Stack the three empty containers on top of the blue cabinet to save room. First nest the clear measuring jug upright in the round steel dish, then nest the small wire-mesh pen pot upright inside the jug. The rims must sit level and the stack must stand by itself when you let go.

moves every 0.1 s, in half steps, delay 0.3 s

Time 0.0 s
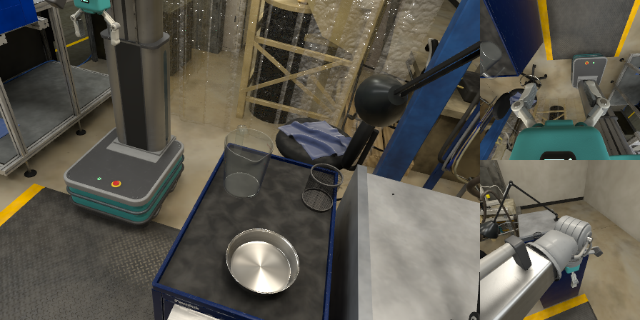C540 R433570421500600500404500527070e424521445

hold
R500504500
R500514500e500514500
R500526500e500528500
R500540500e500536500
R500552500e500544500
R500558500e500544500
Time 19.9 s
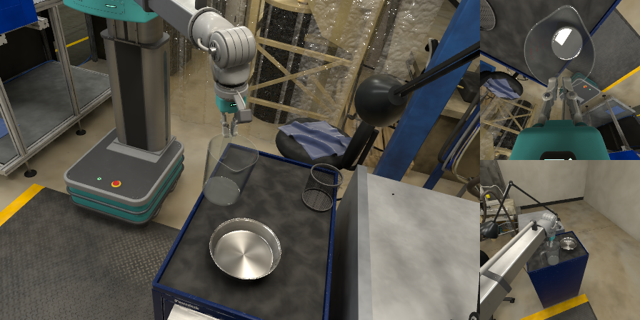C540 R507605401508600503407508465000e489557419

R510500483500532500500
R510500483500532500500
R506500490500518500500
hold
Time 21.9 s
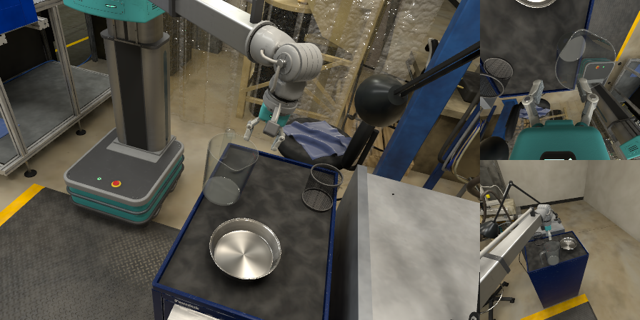C540 R525605393481598505403480517052e518557410

R502518501e499518502
R500534500e499534502
R500548500e497542501
R500554500e494544501
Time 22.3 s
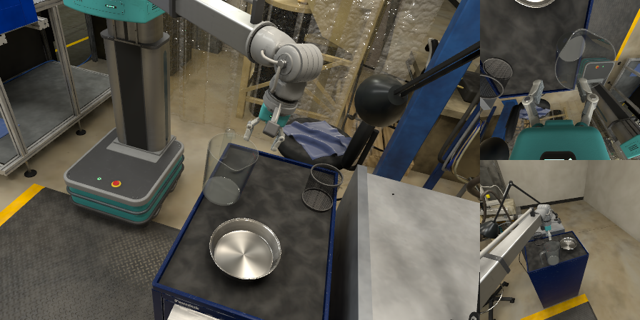C540 R525606393481598505403481517052e518558410

R500554500e497544501
R500550500500500500500e497542501
R500536500e500538500
R500518500e502518501
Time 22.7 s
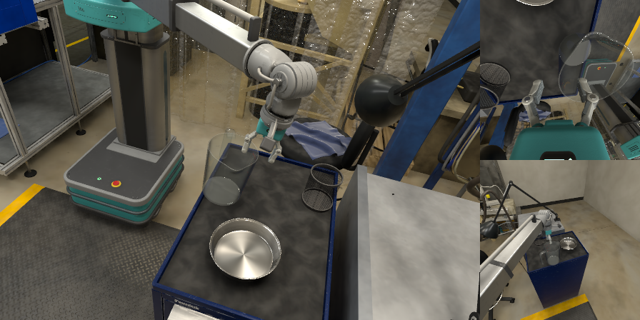C540 R525616393482598505403481517052e518568410

hold
hold
hold
hold
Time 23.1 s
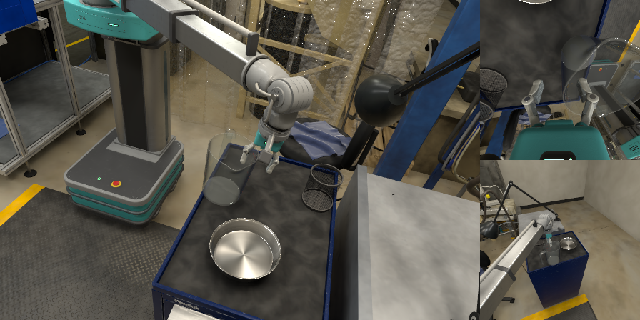C540 R525621393482598505403481517052e518573410

R497498505500496500490
R495498511502492501500
R495498511502492501500
R498500508
R498500503500498500500
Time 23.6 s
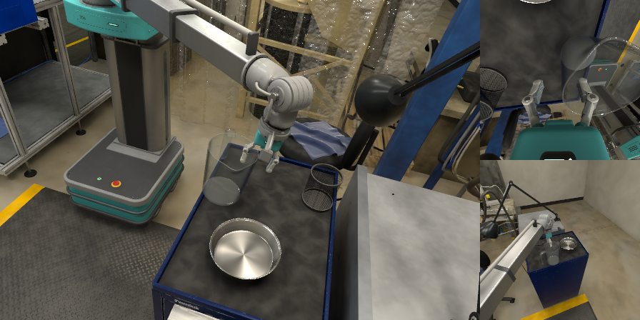C540 R524621394481598504403481514048e517573411

R499500502500498500460
R500500500500500500460
R500500500500500500461
hold
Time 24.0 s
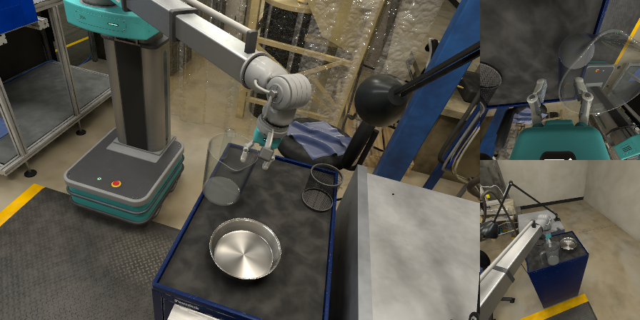C540 R524621395481598504403481511041e517573412

hold
hold
hold
hold
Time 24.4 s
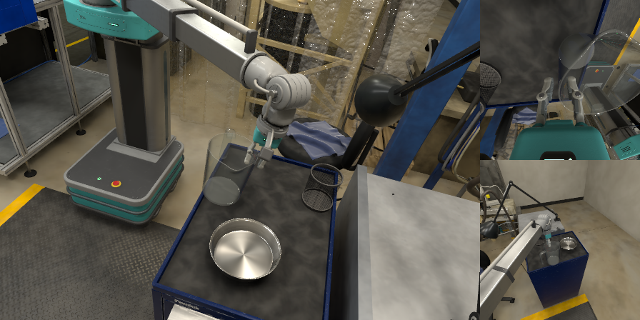C540 R524621395481598504403481511012e517573412

hold
hold
R500496500
R500482500e502484501
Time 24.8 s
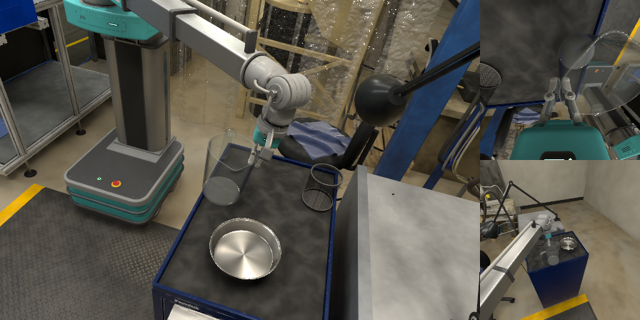C540 R524621395481598504403481511002e517573412

R499464502e502466501
R499450502e504456500
R500444500e506456499
R500444500e506456499
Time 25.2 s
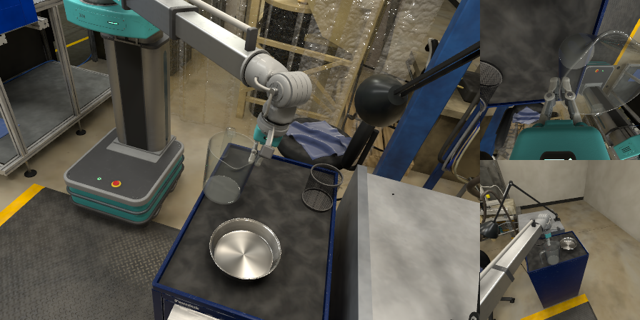C540 R524617395481598504402481511002e517569412

R500448500e503458499
R499460502500500500500e500462500
R500478500
R500496500
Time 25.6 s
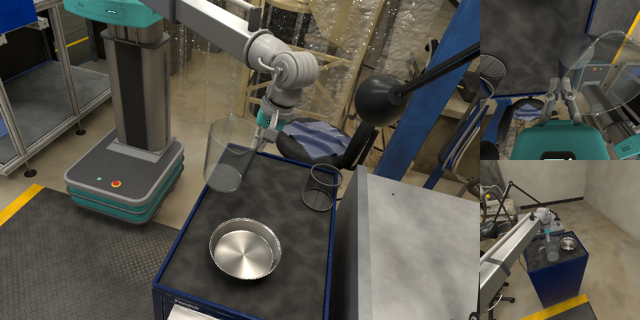C540 R524607395481598504403480511002e517559412

hold
hold
hold
R499498497500494500500
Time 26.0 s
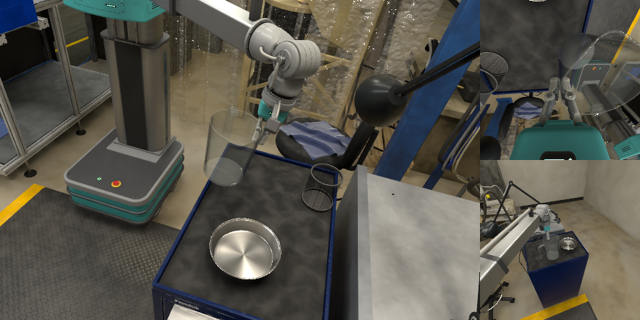C540 R524604395481598504403480511002e517556412

R497498493500484500500
R495498490500476500500
R494500487500472500500
R493500484500468500500
R493500481500466500500
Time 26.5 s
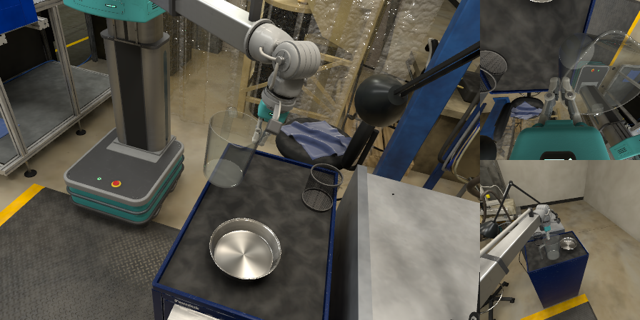C540 R523604394481598503402481503002e516556412

R492498483500466500500
R493498484501464498500
R493498484501464498500
R492500483500466500500
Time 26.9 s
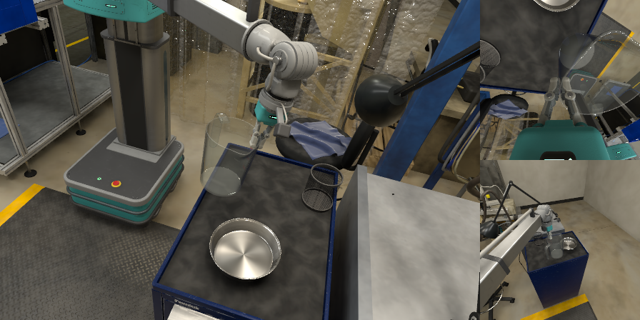C540 R522605390481598498404481479002e515557410

R492500483498466499500
R493500484500466500500
R493498484500466500500
R494498482501466498500
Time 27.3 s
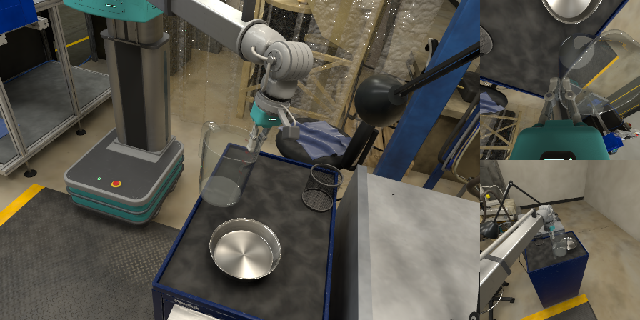C540 R520605387484598493413482454002e512557409

R493498484501466498500
R493500484500464500500
R493500484500464500500
R493500484500466500500
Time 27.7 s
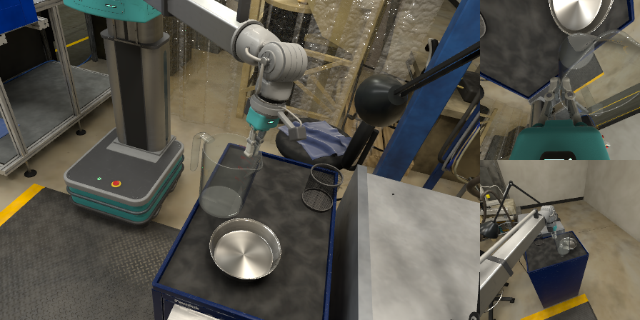C540 R519605383487599490428484432002e509556407

R492498483501466498500
R493498484501466498500
R493498484500466500500
R493500484500466500500
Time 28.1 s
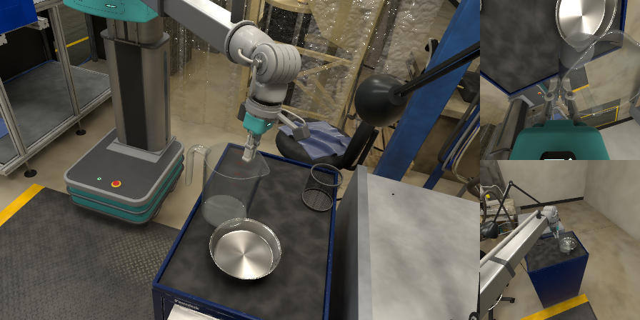C540 R518605379491599487449484415002e506556405

R493500484500466500500
R493500484500466500500
R493500484500464500500
R493500484500466500500
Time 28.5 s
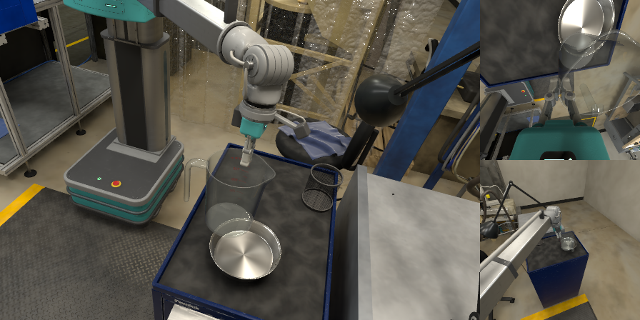C540 R516605375495599486473486405002e503556402

R492500483500466500500
R493500484502466501500
R493500484502466501500
R493498484501464498500
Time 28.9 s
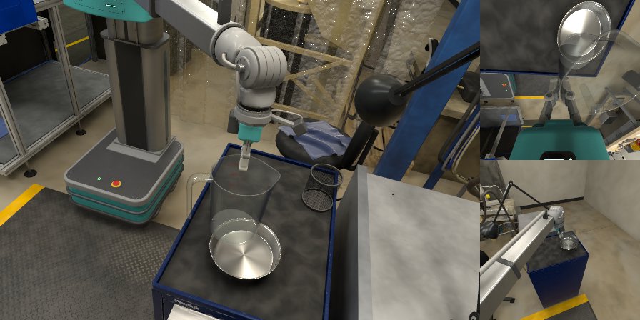C540 R515605372499599486499486401002e500556398

R493498484501466498500
R493498484500466500500
R493500484500466500500
R493500484500466500500
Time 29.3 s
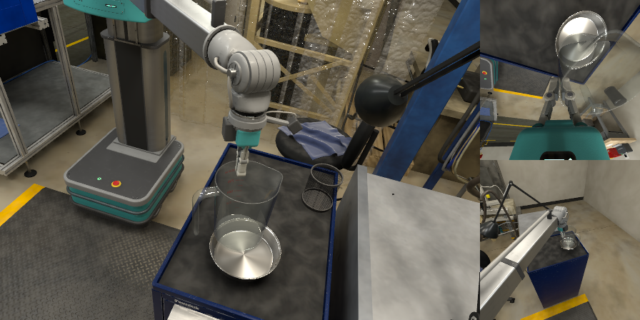C540 R513605368503599488526488404002e497556394

R493500484500466500500
R493500484502464501500
R492498486502464501500
R492498486500466500500
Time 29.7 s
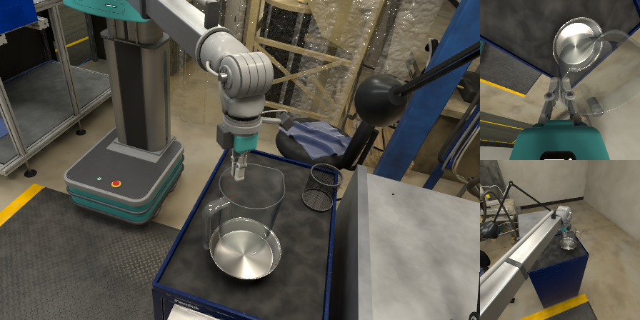C540 R512605364506599490550488414002e495556390

R492498483500466500500
R492500483500466500500
R493500484500466500500
R493498484499466502500
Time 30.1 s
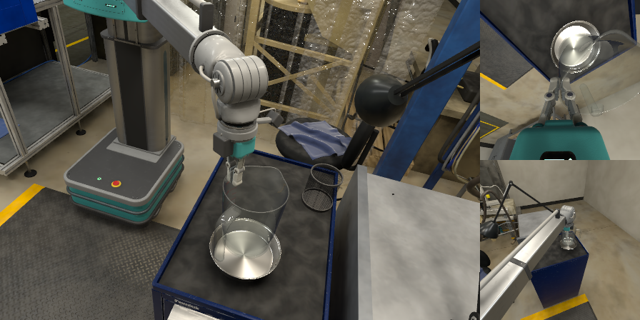C540 R510605361507599493571489431002e493556385

R493498484499464502500
R493500484502466501500
R492498486502468501500
R494498487500470500500
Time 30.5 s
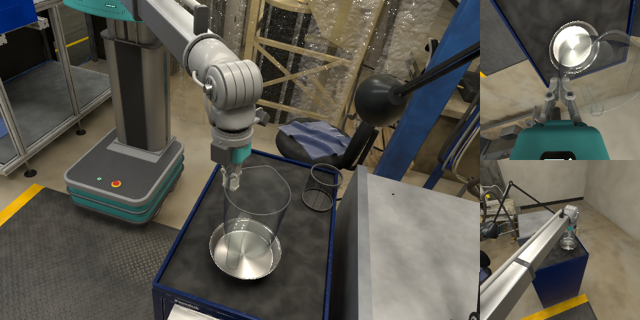C540 R509605357508600495587491452002e491556381

R496500488500472500500
R495500490500476500500
R495500492500484500500
R496498495500488500500
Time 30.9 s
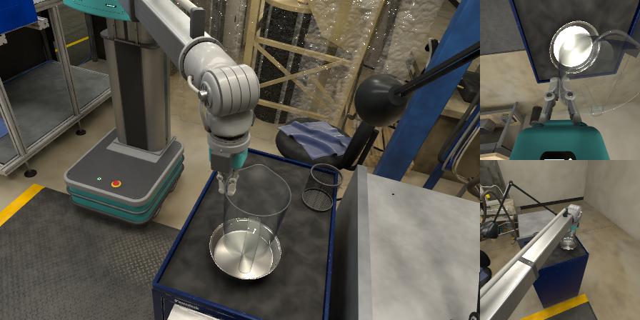C540 R507605354508600498597492475002e491556376

R498498496500492500500
hold
R500498500498498499500
hold
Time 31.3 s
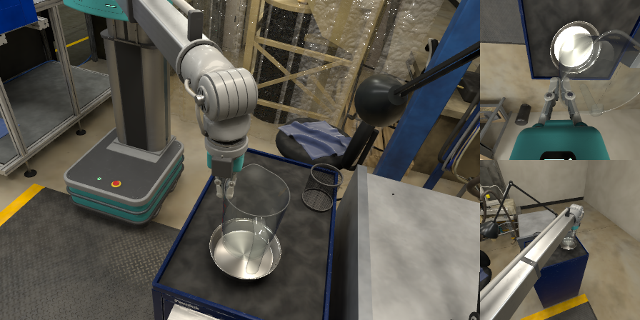C540 R506605352508600499599492487002e490556374

hold
hold
R500502500
R499516502e499518497
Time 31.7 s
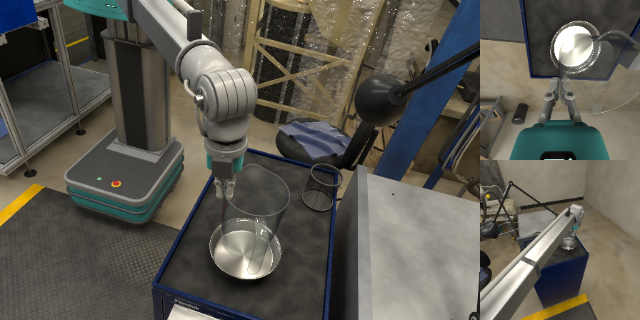C540 R506605352508600499599492489002e490556374

R499534502e499534497
R500546500e501544498
R500544500e499544497
R500536500e499538497
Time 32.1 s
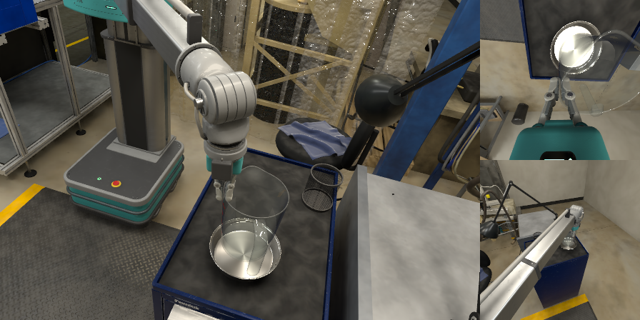C540 R506609352508600499599492489002e490560375

R500520500e499522497
hold
hold
hold
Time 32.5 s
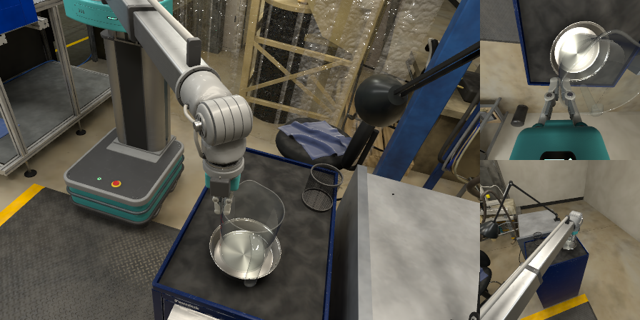C540 R506617352508600499599492489002e490568374

hold
R499500502502500501519
hold
hold
hold
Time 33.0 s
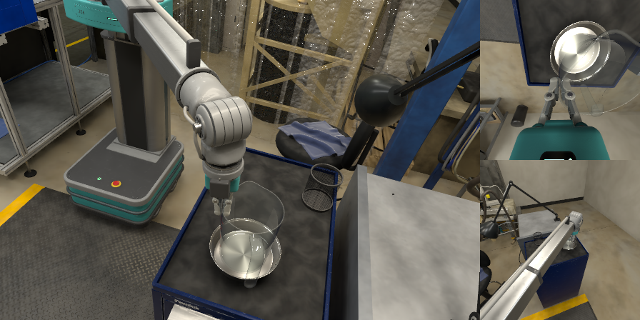C540 R506617352508600499599492489005e490568374

hold
hold
hold
hold
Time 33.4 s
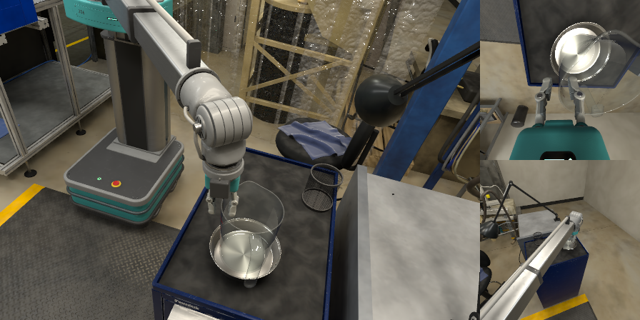C540 R506617352508600499599492489025e490568374

R500498500
R500488500e500488500
R500472500e500472500
R500456500e500462500
R500450500e499456502
R500456500e499456502
R500470500e499470502
